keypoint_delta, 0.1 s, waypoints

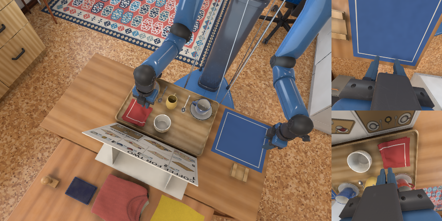R -33 810 402, 0 100 0, -92 0 40, 8. L 526 858 251, 0 100 0, 40 0 92, 42. Base. Camera 926, 6 91 42, 100 -7 0

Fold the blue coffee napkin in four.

R523498494526501489470501509 L500503500499499496502499504 B500499500
